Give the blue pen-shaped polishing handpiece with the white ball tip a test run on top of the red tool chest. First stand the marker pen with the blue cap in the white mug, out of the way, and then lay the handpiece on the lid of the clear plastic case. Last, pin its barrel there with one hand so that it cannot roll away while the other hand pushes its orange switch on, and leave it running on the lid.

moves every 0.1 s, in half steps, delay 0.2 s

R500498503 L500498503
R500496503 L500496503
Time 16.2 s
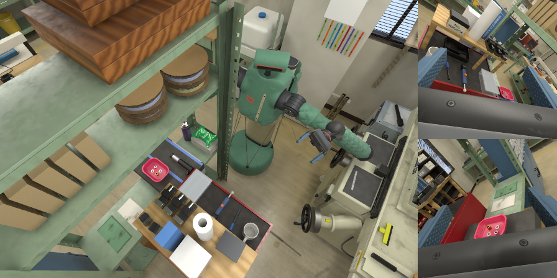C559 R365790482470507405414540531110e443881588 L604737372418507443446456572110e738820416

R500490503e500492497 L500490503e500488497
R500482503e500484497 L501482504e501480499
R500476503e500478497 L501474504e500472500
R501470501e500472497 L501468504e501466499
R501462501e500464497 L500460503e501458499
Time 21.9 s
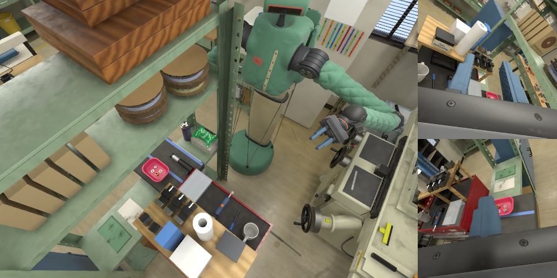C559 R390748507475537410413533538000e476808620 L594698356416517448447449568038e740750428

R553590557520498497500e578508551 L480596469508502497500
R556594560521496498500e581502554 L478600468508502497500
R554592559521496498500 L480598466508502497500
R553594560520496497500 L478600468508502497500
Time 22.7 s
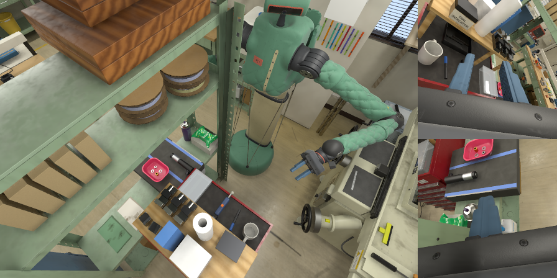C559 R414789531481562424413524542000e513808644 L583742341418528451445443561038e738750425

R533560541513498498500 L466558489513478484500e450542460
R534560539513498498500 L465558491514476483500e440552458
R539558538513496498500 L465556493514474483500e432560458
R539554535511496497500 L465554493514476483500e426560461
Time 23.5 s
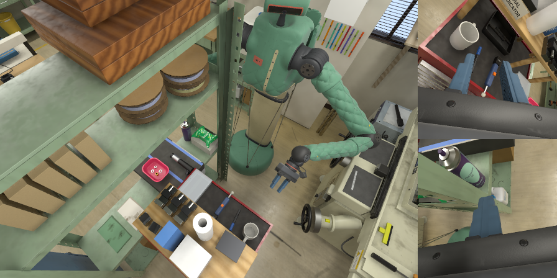C559 R433816544488576436412521542000e537802654 L566772335448557437416453527038e710773408

R598540456497488486500 L435578484498512473500e422532466
R606538455496488484500 L432578484497516472500e422528468
R606538455497486486500 L433578485497518472500e420526470
R605538452497486486500 L433578485497518472500e419526471
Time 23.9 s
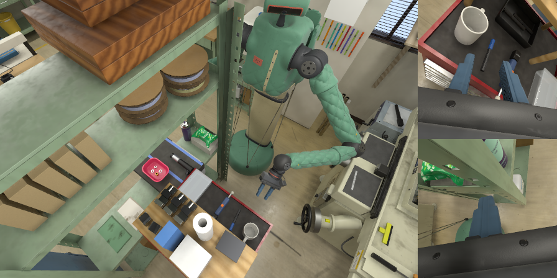C559 R455826535501576435411530534000e548802653 L551791331456567440410472534038e692781400

R603538452496488484500 L433576485497516472500e416524474
R601538453496488484500e538510478 L435572484497516475500e419520477
R603538455496486484500e535510478 L443562487497514477500
R600536455497486486500e531510480 L459546493498510484500
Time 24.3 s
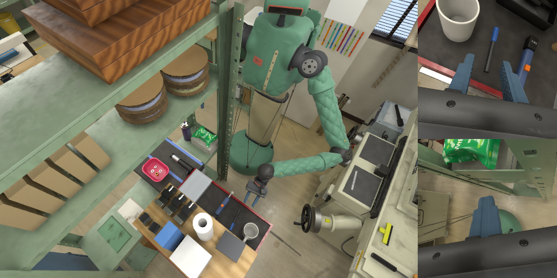C559 R478835524515573434412541524000e558804650 L536808327464574443412492546038e675786395

R586530464497488489500e524508481 L476524499498506490500
R562522474497492492500 L493508502
R535512487 L499498501
R514504497500498497500
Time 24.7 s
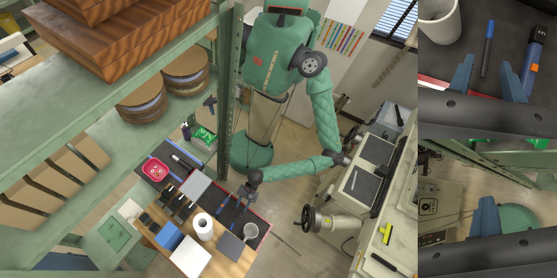C559 R496842515527570434414548516000e564805646 L530816325467576444414500551038e667787393

hold
hold
hold
L500496503
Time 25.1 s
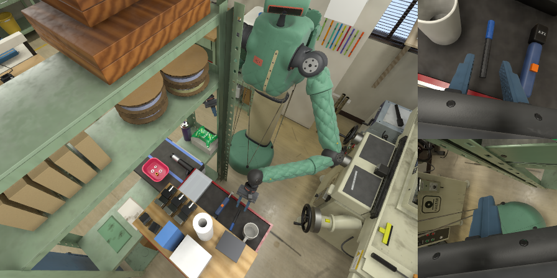C559 R498843514528570434414549515000e565805646 L530816325467576444414500551038e667787393

hold
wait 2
R500498506 L500494506
L500492506
L500494506
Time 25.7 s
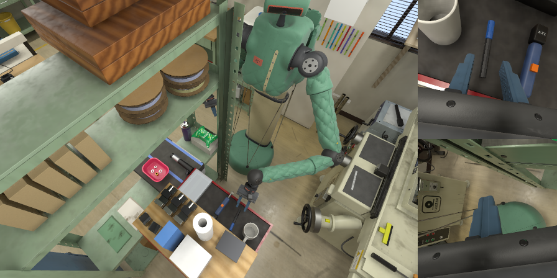C559 R498843514529570434414549515000e565805646 L530816325467576444414500551038e667787393

hold
hold
L497508500
L496522496
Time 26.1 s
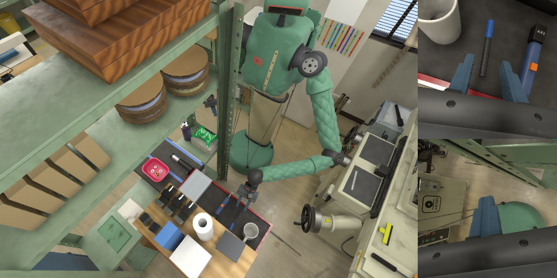C559 R498843514529570434414549515000e565805646 L530815326467576444414500551038e667787393

L493540493501500499500
L491554492
L490560490
L491556489e479522513
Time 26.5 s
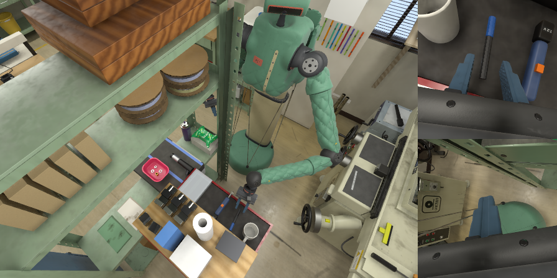C559 R498843514529570434414549515000e565805646 L528824324468577445414500551038e665789394

L493546493
L494536497
L497524497
L499516499
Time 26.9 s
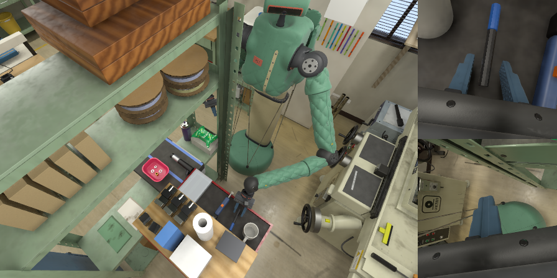C559 R498843514529570434414549515000e565805646 L527836321468577445414500551038e662793396

L500506500
hold
L499498504500500500462
hold
hold
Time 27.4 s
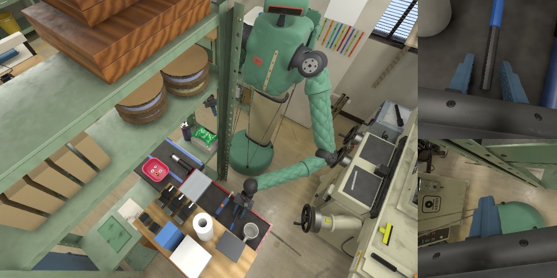C559 R498843514529570434414549515000e565805646 L527838321468577445414500551037e662793397

hold
L499498501
hold
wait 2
L500486503
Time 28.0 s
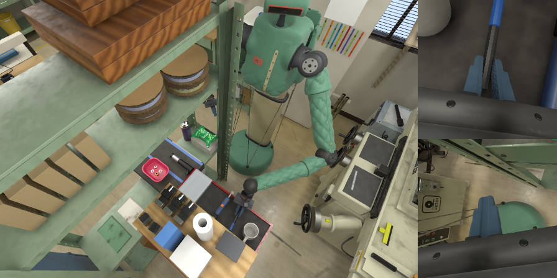C559 R498843514529570434414549515000e565805646 L527838321468577445414500551014e662793397

L501472504
L500444503503492508500
L499422499507480518500e494502500
L496406487513462532500e480516512
L493400476520446545500e463530520
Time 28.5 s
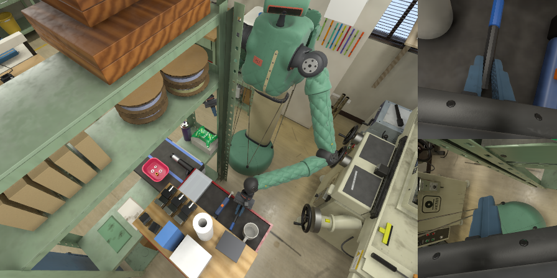C559 R498843514529570434414549515000e565805646 L527830321467576445412495547014e662793396

L490398470525438555500e448540528
R499498501 L493402468526432559500e435546532
L500416466530430558500e427544532
L509430467535430553500e420542534
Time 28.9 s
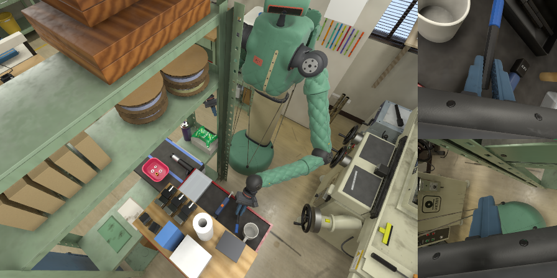C559 R498843514529570434414550515000e565805646 L525809315463573443410457504014e653800402

L518442467537432553500e414538534
L521450467539432552500e410532532
L522454469542430552500
L521458470542430552500
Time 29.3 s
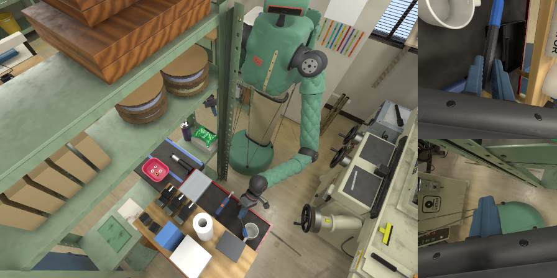C559 R498843514529570434414550515000e565805646 L528795307462574444446433449014e636809409

L522468471540432550500
L522476474539430552500e394512534
L521484476536432552500e394510537
L520492477536432552500e399502535
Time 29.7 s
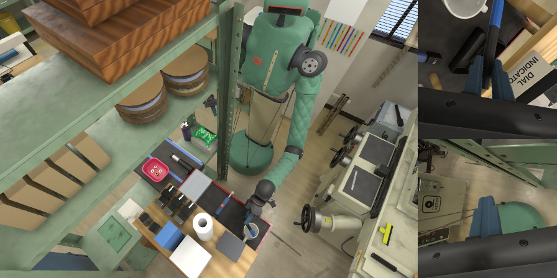C559 R498843514529570434414550515000e565805646 L533788300460576448509447416014e614812416

L521494479536434549500e403496531
L520494480532442545500e413490524
L513494487522460529500
L507496493512476517500
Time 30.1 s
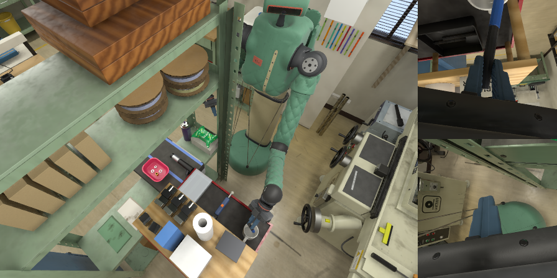C559 R498843514529570434415550515000e565805646 L537786295457574449564485425014e594813424

L506496497504488507500
L503496500
hold
hold
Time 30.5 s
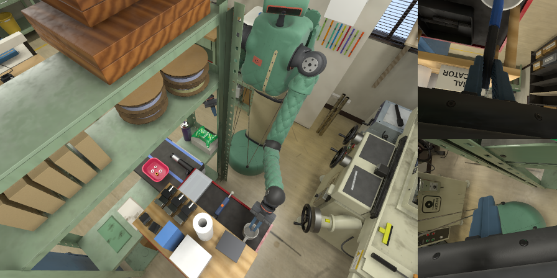C559 R498843515529570434415550515000e565805646 L539786293457574448577500436014e590812425

hold
hold
hold
L503498500
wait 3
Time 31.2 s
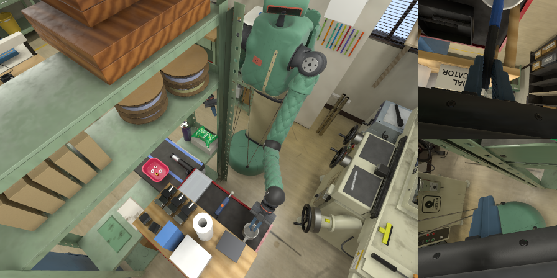C559 R498843514529570434415550515000e565805646 L539786293457574448577500436014e590812425

L503508503
L503524503
L504548504
L506566506
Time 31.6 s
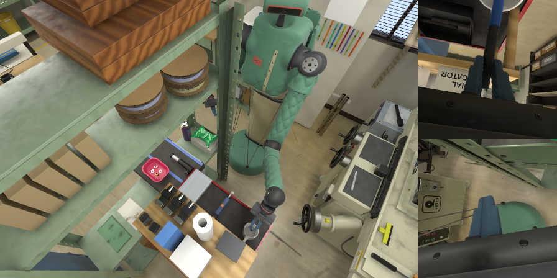C559 R498843514529570434415550515000e565805646 L539789293457574448577500436014e590813426

L506574506499500501500
L506570506e506516531
L506562506
L503544506500498500500
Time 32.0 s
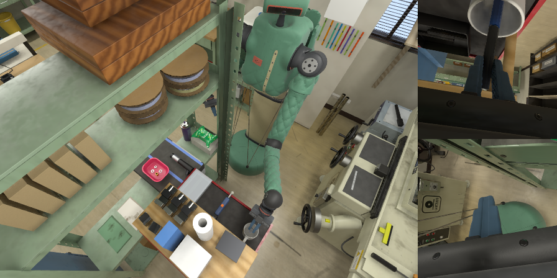C559 R498843515529570434415550515000e565805646 L540805294456573448577500436014e594817433

L503526503
L501512501500500500515
hold
hold
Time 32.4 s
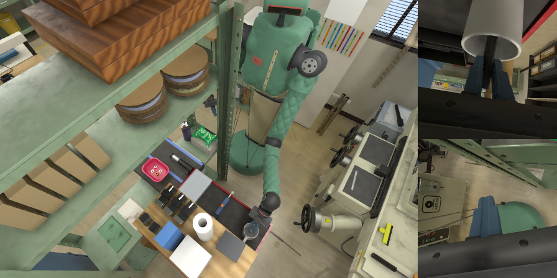C559 R498843514529570434415550515000e565805646 L540812294457573447577500436014e594819436

hold
hold
hold
hold
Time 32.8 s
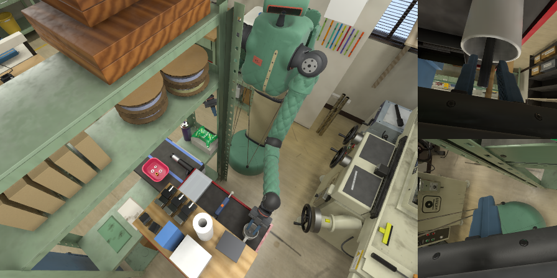C559 R498843514529570434415550515000e565805646 L540812294457573448577500436029e595819436

hold
hold
hold
R493494487499502504500 L507486507
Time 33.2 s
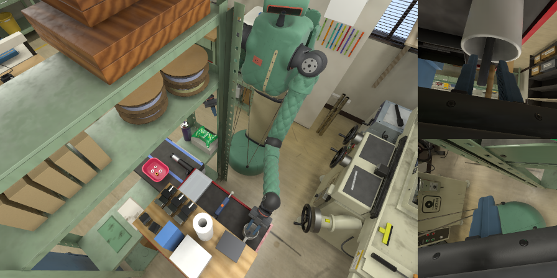C559 R498843514529570434415550515000e565805646 L540812294457573448577500436029e595819436

R481490471496504510500 L510470513
R468484447492504517500 L516452521
R455478426490506524500e482550435 L519438527497506497500
R447472412490508527500e482558418 L512440531489522489500
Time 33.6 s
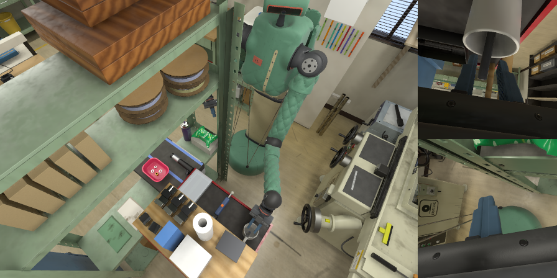C559 R494841508522569431412544516000e563808642 L542807297457573448577500436029e595819436

R442470407489508528500e479554413 L499452533480538478527
R444470409488508530500e479548415 L486468531473554465500
R442468407489510531500 L478478531466568458500
R445470410489510531500 L472486531463572455500e591492452
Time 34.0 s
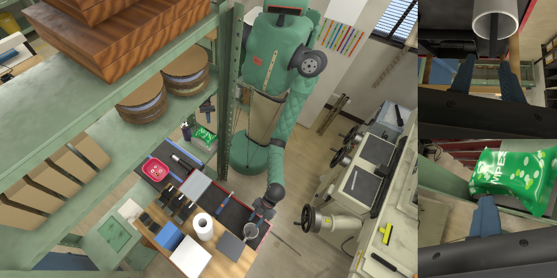C559 R481835487503566425405525518000e559820624 L541797303455573449555478420055e606820432

R444468409488508530500 L468490533461574454500e590482448
R442470407489508528500 L458504537461576451500e586476447
R447472409490506524500 L450516540461574451500e574472450
R459474404492498517500 L440530545460574450500e562470451
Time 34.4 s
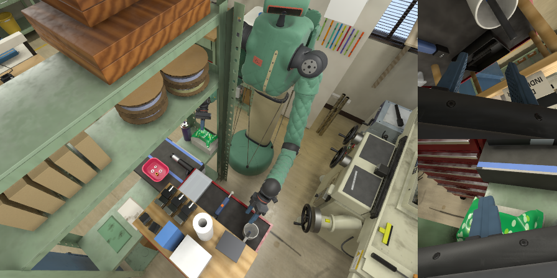C559 R468829467485559421403506523000e554828605 L534796310455575452494444417056e626817422

R470478401496488510500 L436536546460572450500e550466451
R479480398499482504500 L436540546460572450500e542462449
R485482401500480500500 L440538542460572452500e530460449
R486482400501478499500 L447536540460574452500e526456445
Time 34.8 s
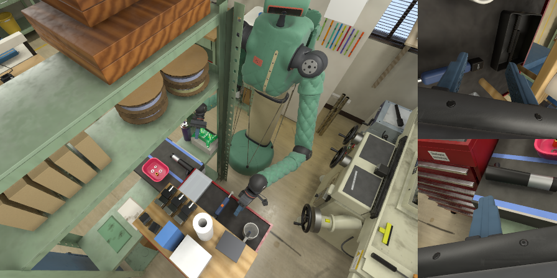C559 R461825444486555418401498516000e540834587 L521804319459578453434439456056e639810411

R489482397500476497500 L452532537461574451500e522452443
R489482397500476497500 L457528533460574452500e513450443
R486482400503478497500 L459526533461574454500e506452448
R487482404503478497500 L464524532466568458500e498456453
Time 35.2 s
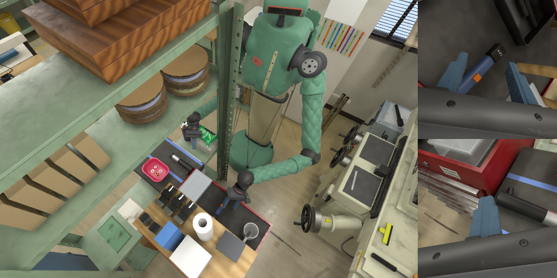C559 R458822421501555417400499499000e520834568 L510812326461578451408465518056e645800400

R489482411501480499500 L468520527471558464500e492462462
R492486434499484499500 L479512519481538476500
R495488459499490499500 L489502511491520489500
R498492484 L496496507496508496500
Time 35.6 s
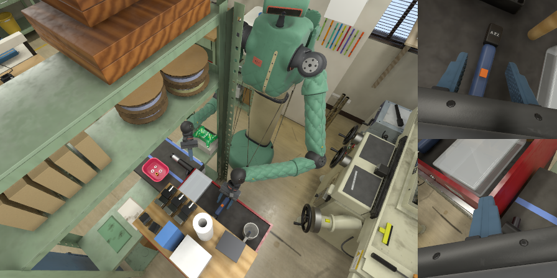C559 R455819401514556418401501484000e505831551 L503817331461578450419497559056e645792392

R501494499500498500500 L500496506
R500498503
hold
hold
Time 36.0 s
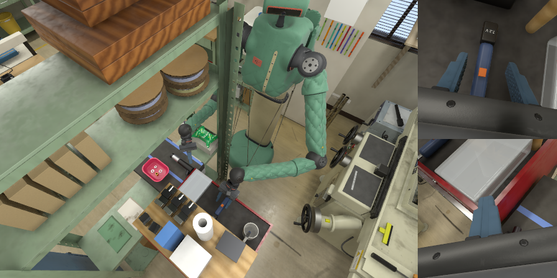C559 R455818399516556419402501482000e503830548 L503817332461577450421500562056e646791391

hold
L497496503
hold
R499496504 L499496504
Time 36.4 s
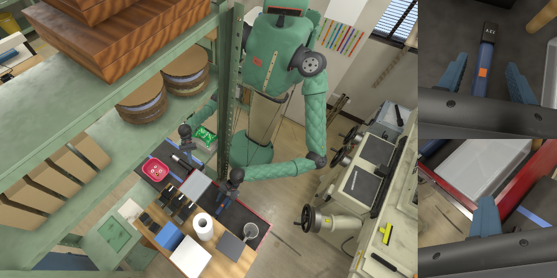C559 R455818398516556419402501482000e503830548 L502817332461578450421500562056e645791391

Re501498484 L499496504
hold
hold
L499508501
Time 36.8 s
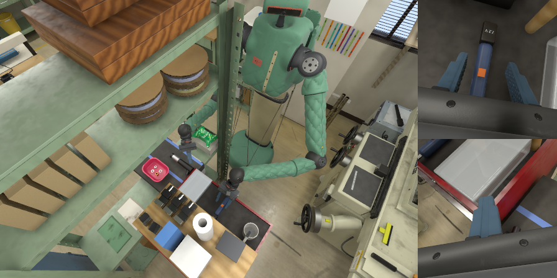C559 R455818399516556419402501482000e504830548 L502817332461578450421500562056e645791391

R500498503 L497520497
L494538494
L491554492
L491558492
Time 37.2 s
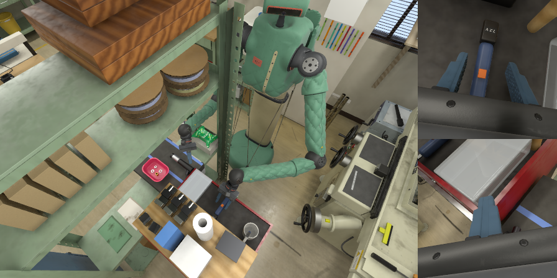C559 R455818399516556419402501482000e504830548 L502822331461578450421500562056e644792392

L493550493e478516512
L496540496e479514510
L497526500e482508507
L499510501e483504503
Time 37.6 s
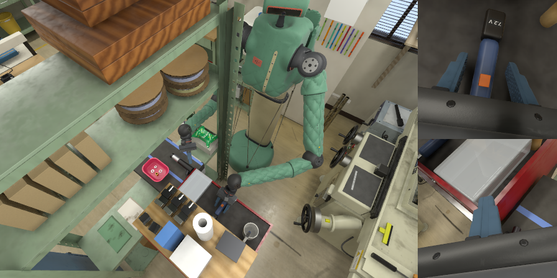C559 R455818398516556419402501482000e504830548 L500835328461578451421500562056e642796395

L499502501
hold
hold
L500496503500500500460
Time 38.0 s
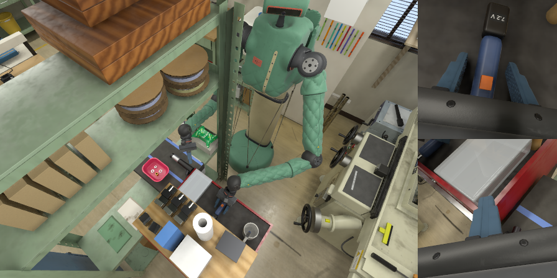C559 R455818399516556419402501482000e504830548 L500837328461578450421500562056e642796395

L500496503500500500460
L500496503500500500460
L500496503500500500460
hold
hold
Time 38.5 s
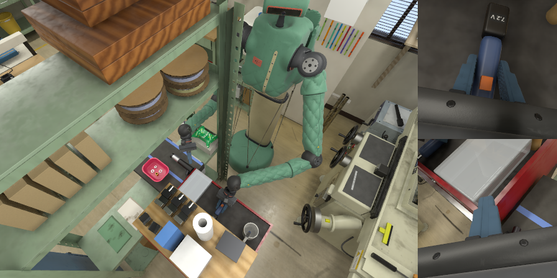C559 R455818399516556419402501482000e504830548 L500837328461578451421500562030e642796395

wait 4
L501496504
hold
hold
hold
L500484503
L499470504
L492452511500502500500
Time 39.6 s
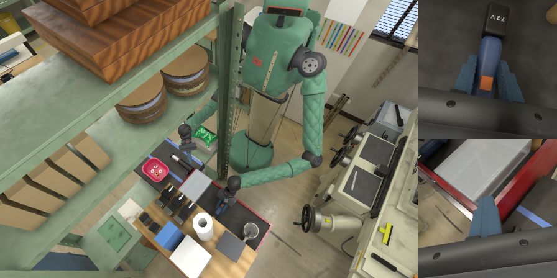C559 R455818399516556419402501482000e504830548 L500836328461578451421500562030e642796395

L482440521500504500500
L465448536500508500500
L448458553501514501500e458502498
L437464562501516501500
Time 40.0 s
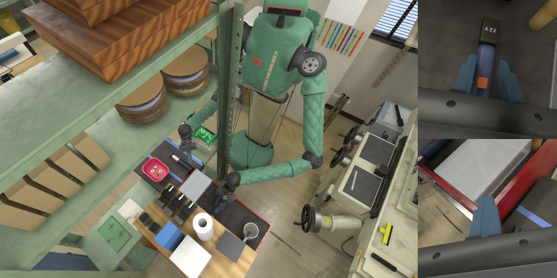C559 R455818399516556419402501482000e504830548 L496825333459578452424499564031e640793392

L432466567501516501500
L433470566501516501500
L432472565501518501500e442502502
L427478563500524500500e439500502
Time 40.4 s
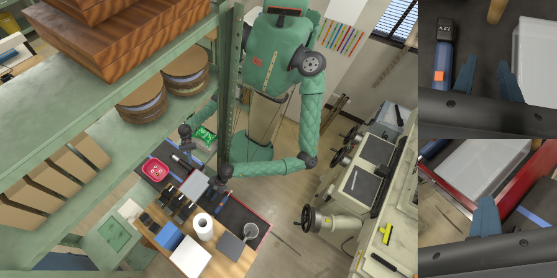C559 R455818399516556419402501482000e504830548 L481819346453578458432498573031e630794392

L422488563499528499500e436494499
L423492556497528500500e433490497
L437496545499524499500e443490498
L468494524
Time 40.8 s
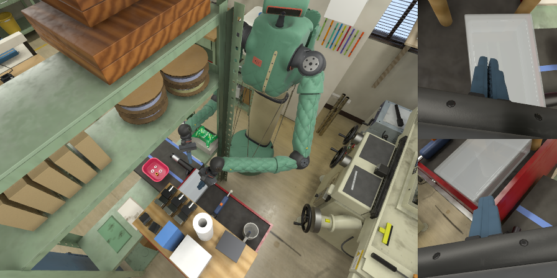C559 R455818399516556419402501482000e504830548 L465816359446578467447499585000e619793392

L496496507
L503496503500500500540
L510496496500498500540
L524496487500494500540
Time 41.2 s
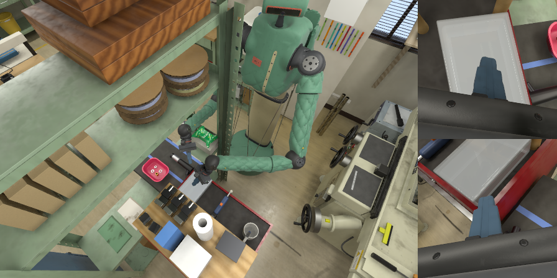C559 R455818399516556419402501482000e504830548 L460816362445578470452499588000e615792392

L545498471500486500540
L569500455500480500524
L584500445500476500500e550504501
L594498438499472499500e552504501
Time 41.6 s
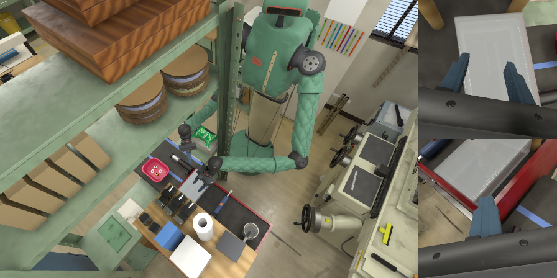C559 R455818399516556419402501482000e504830548 L470816355448578465444499583056e622792391

L595502439499472499500e552502501
L591498441500472500500e550498501
L586500447500474500500e545498502
L567498457497480500500
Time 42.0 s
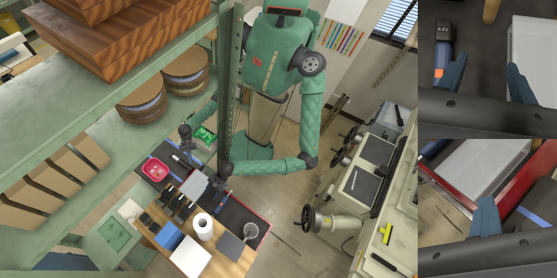C559 R455818399516556419402501482000e504830548 L491817341457578455428500569056e637793391

L545498471497486500500
L525496486500492500500
L507498498500496500500
hold
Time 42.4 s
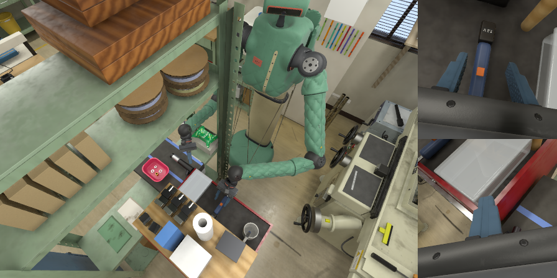C559 R455818399516556419402501482000e504830548 L501817334462578450421500561056e644792391

hold
L500498503
L500506500
L497520497
